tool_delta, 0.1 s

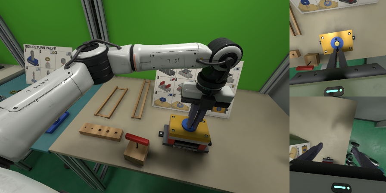R 470 279 168, 0 100 0, -22 0 -98, 128. L 176 357 268, 0 100 0, 98 0 -20, 9. Base. Camera 503, 0 64 77, 100 0 0

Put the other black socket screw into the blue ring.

L500500503500500500491 B500500500
